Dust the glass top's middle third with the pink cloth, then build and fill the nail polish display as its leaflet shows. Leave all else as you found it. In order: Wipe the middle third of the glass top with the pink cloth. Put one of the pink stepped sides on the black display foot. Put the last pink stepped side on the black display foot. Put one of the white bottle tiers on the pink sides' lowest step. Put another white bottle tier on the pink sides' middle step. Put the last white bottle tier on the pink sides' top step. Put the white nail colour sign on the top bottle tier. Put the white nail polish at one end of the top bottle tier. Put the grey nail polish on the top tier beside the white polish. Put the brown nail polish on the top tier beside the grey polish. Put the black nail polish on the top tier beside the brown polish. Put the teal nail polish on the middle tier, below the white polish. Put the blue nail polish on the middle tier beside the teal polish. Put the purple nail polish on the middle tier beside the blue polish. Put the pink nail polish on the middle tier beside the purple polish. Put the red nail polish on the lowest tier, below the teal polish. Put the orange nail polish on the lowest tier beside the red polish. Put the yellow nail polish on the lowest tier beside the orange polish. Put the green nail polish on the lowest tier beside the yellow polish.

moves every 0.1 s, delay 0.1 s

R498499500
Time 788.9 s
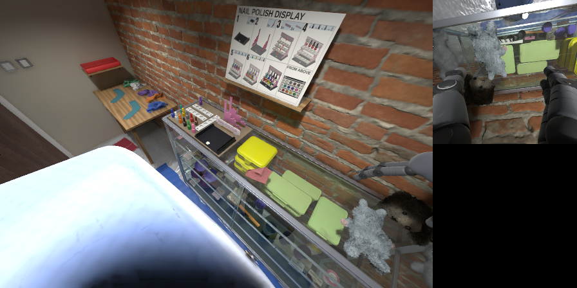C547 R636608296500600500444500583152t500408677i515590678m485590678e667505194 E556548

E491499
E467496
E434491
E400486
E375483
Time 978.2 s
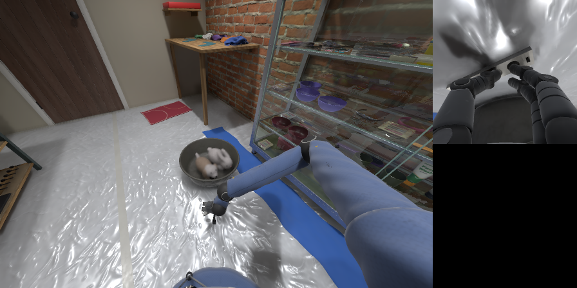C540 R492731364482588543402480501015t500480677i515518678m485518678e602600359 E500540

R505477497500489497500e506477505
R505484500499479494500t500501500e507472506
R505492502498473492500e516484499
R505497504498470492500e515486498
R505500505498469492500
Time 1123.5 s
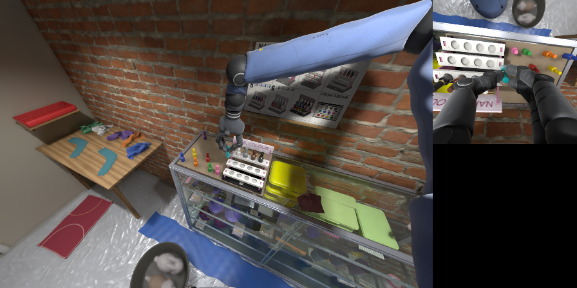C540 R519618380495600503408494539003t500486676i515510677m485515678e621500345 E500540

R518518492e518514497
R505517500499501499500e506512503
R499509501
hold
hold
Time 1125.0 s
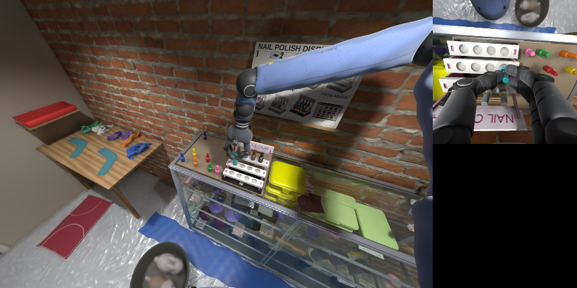C540 R524627379496600502409495542003t500486676i515510677m485515678e624505345 E500540

R499505499
R499504498501500501500
R499504498
R499502498500500500500
R499498499i500499500m500493498
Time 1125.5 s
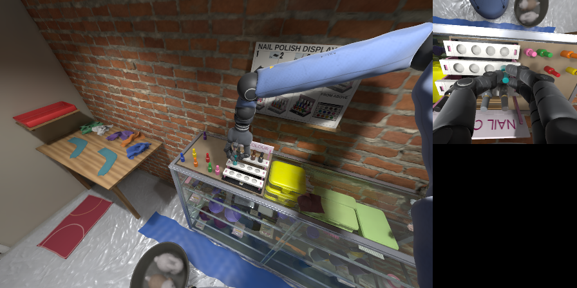C540 R524630378495600502409494542003t500486676i515510677m485515678e625507346 E500540

hold
hold
hold
hold
hold
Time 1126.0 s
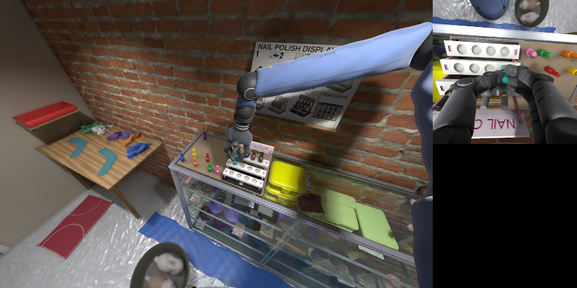C540 R524630379495600502409495542003t500486676i515509677m485515678e625507346 E500540

Rt500503499m500495498
R498499499t500501500m500499500
Rt500499500i500501500m500501500
Rt500497500i500503500m500503500
Rt500496500i500504500m500504500
Rt500496500i500505500m500504500
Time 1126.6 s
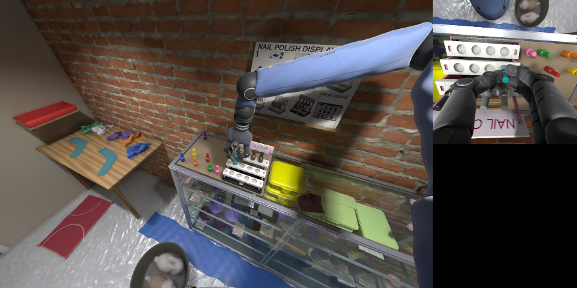C540 R524630379495600502409495542007t500484676i515511677m485517679e625507346 E500540

Ri500505501m500502500
Rt500498500i500505501
R498495498
R498486498i500503501m500499500
R497476499
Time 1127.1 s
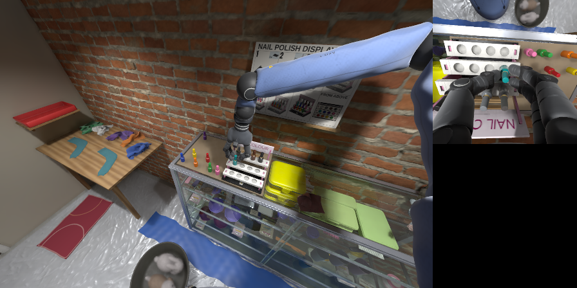C540 R524629378495600502409495542015t500480677i515517677m485519679e625506345 E500540

R493469501
R483472503500501500500e488485500
R464489509500502500500e469493514
R448507514500503499500e453503526
R440517517500504499500e447511530
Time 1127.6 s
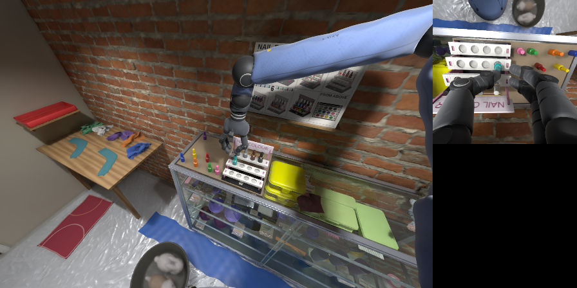C540 R513619382495600502410495543015t500480677i515518678m485518679e612501350 E500540

R440517517500504500500e448514527
R442516516501504501500e449515524
R444515515501504501500e449515521
R443516514501504501500e446517519
R442516515501504500500
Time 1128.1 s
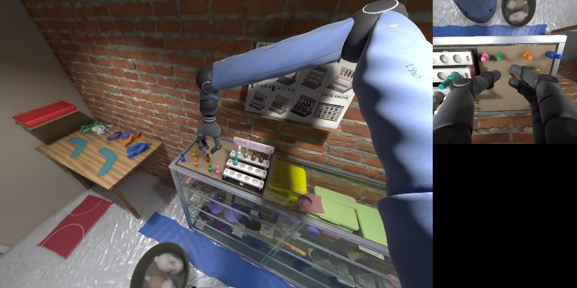C540 R484628390496600501413496550015t500480677i515518678m485518679e583508362 E500540

R441517516502504500500
R442516517502503501500e445518511
R447515515501503501500
R454513512501503501500
R468514507
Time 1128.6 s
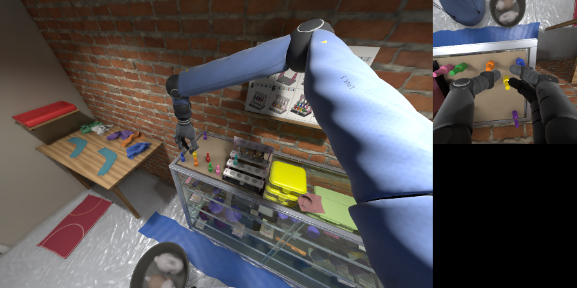C540 R455637399496600502417496555015t500480677i515518678m485518679e555516367 E500540

R483512504502501500500
R494507501
hold
R500499499
hold
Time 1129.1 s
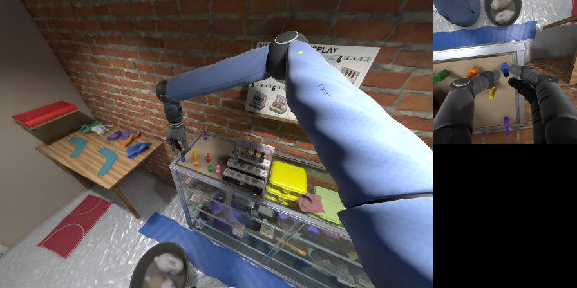C540 R449641401496600503418495556015t500480677i515518678m485518679e550519368 E500540

R498501499
R497507499500500501500
R496512499
R498513499e496509502
R498510499
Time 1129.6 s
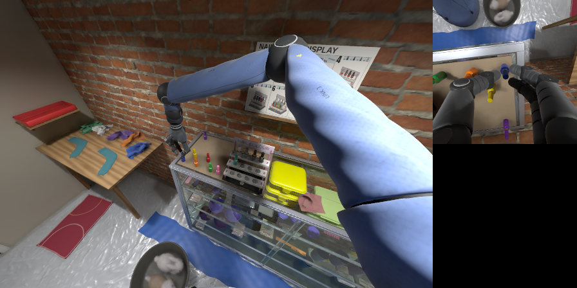C540 R448645401495600503418494556015t500480677i515518678m485518679e550522368 E500540

R499505498
R499501498
hold
hold
Rt500505500i500495500m500494499
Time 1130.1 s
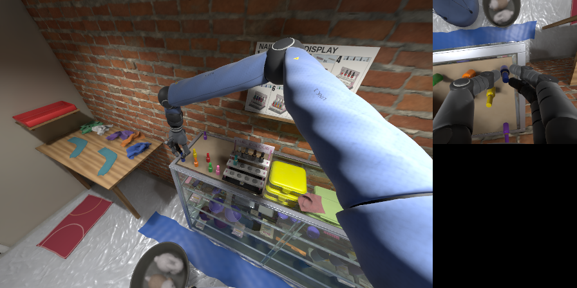C540 R448647401495600503418494556015t500480677i515518678m485518679e550523368 E500540

hold
Rt500505500i500495500m500495500
Rt500502499i500498499m500498499
Rt500504498i500498498m500496498
Ri500498499m500495498
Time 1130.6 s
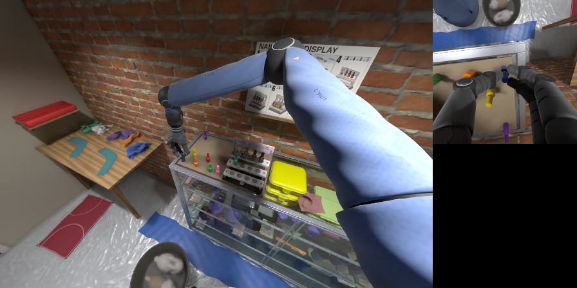C540 R448647401495600503418494556006t500485676i515513677m485515678e550523368 E500540

Rt500505498i500497499m500495498
hold
R499495499
R499484499
R502471497m500494498
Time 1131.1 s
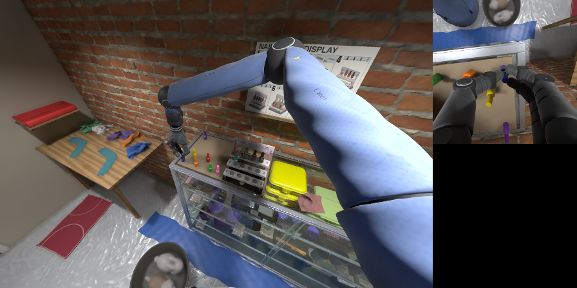C540 R448645401495600503418494556004t500486676i515510676m485514678e550522368 E500540

R509458491e513475494
R520454483e525472493
R534463473e539476493
R546477466e550484493
R551486463e554489492
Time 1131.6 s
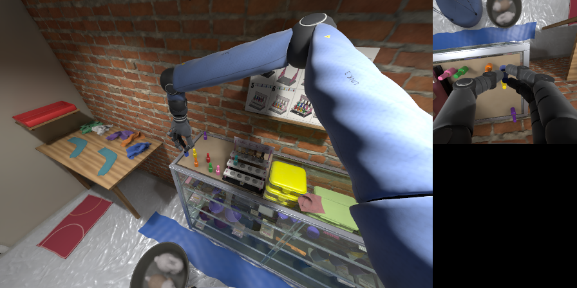C540 R462627391495600504418493556004t500486676i515510676m485514678e568509364 E500540

R552490462e554491490
R551491461e553493488
R550491460e553495487
R551491461e554496484
R553491465e555496481
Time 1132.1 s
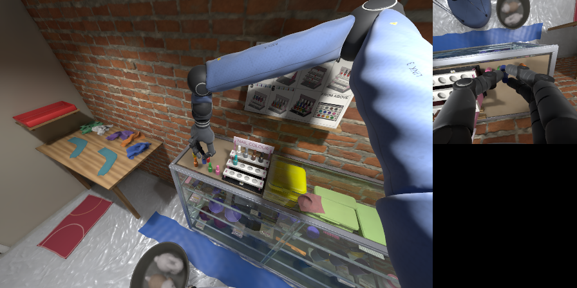C540 R489622372495600505418493556004t500486676i515510676m485514678e596504357 E500540

R557492474498501499500e558499478
R561492486e561499474
R561493501e559502472
R559495511e554505472
R554500517e547509475
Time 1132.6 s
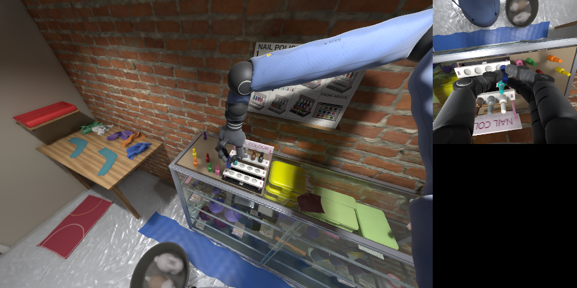C540 R520619368495600503418494557004t500486676i515510676m485514678e626503344 E500540

R544505517e537511480
R526514512e520514492
R510517507e508513500
R501511502
hold
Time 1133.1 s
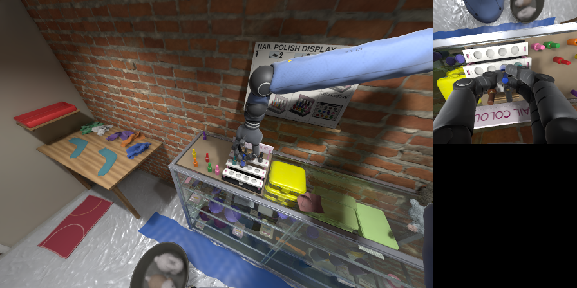C540 R533625374495600502418495557004t500486676i515510676m485514678e635508339 E500540

hold
hold
hold
hold
R497501500
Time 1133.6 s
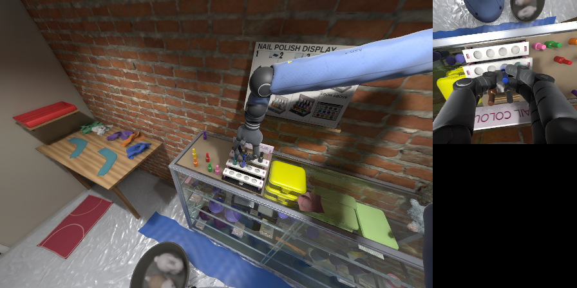C540 R533624374495600503418494557004t500486676i515510676m485514678e635508339 E500540

R497502500
R497503501
R497503501500499500500
R497504500
R498504499
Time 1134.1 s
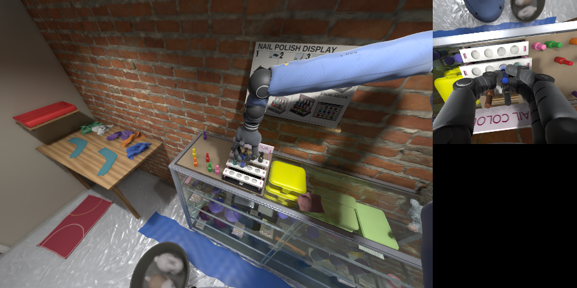C540 R532627375495600503418495556004t500486676i515510676m485514678e634510341 E500540

R499504498
R499504498
R499504498
R498504499
R498503499
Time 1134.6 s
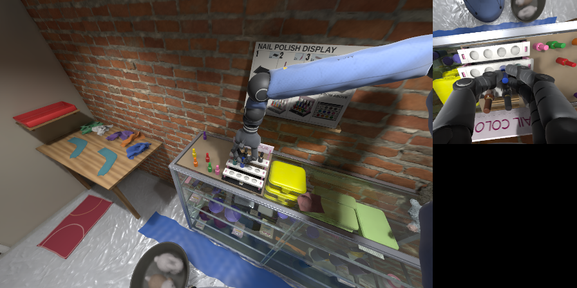C540 R532630375495600503418495556003t500486676i515510676m485514678e634511341 E500540

R499499499
hold
R499499499
hold
hold
hold
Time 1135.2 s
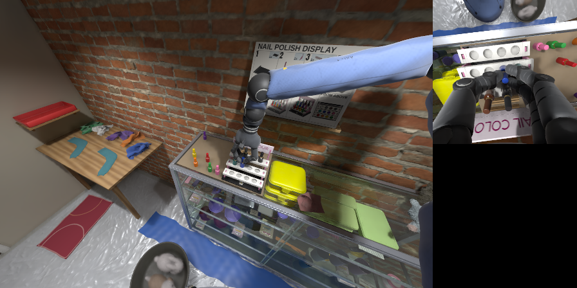C540 R532629375495600503418495556004t500486676i515510676m485514678e634511341 E500540

Rt500502499
Rt500501500m500497499
Rt500499500m500501500
Rt500499500i500502500m500502500
Rt500497500i500504500m500503500
Rm500503500
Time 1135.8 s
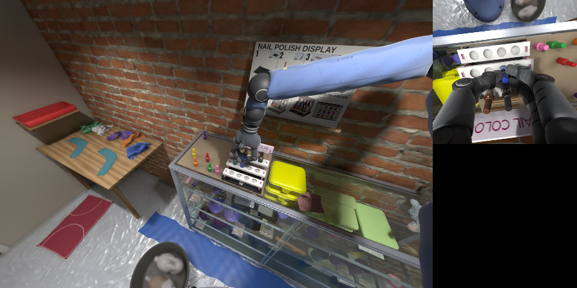C540 R532630375495600503418495556008t500483676i515512676m485517678e634512341 E500540

hold
Rm500501500
Rt500499500i500503501
R499491498i500504501
R498480499t500498500
R493471500i500503501
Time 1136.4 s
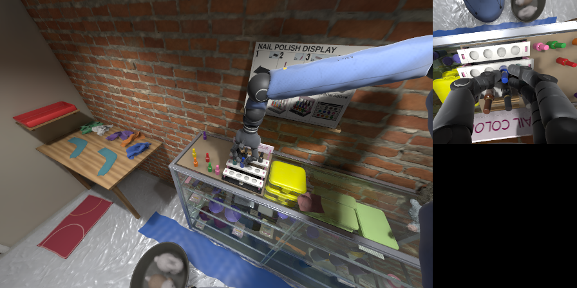C540 R533627374495600503418494556013t500481676i515516677m485518678e635510340 E500540

R487468502e490476496
R475480513e472470505
R461498528e457482519
R454512540
R456516546
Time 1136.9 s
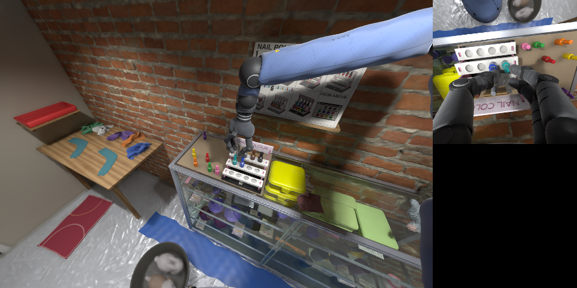C540 R518620386496600502418495556015t500480676i515518678m485518678e618501348 E500540

R461515549e456514527
R466514551e457513523
R469512552502500500500e457515522
R469512554e455517521
R469513556e454523521
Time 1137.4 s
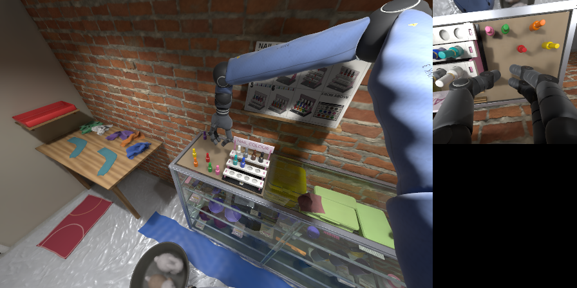C540 R500628413496600502418496556015t500480676i515518678m485518678e593507359 E500540

R469514557e453528520
R470514557e450528518
R470513557e444524515
R471512554e441524512
R473511550e438524509
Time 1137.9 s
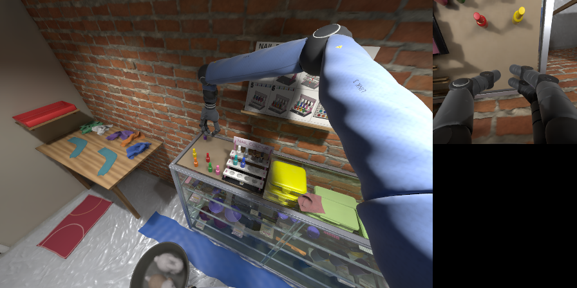C540 R486635440495600501418496556015t500480676i515518678m485518678e565519367 E500540

R479512539
R486513526
R493510513
hold
R500500499
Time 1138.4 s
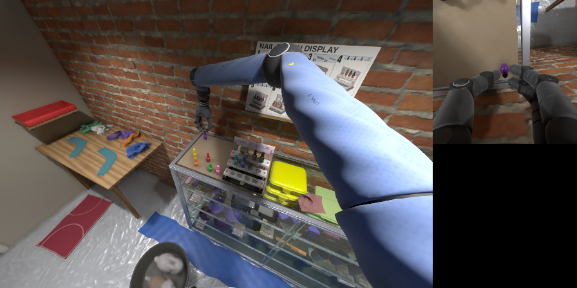C540 R479641455496600502418495556015t500480676i515518678m485518678e550526369 E500540

hold
hold
R498503499
R498509499
R499513498
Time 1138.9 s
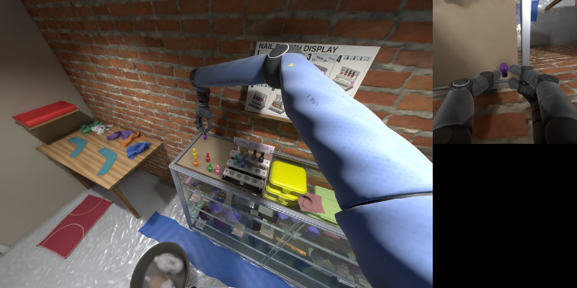C540 R479643456495600503418495556015t500480676i515518678m485518678e550528369 E500540

R500514497501500500500
R500510497
hold
hold
hold
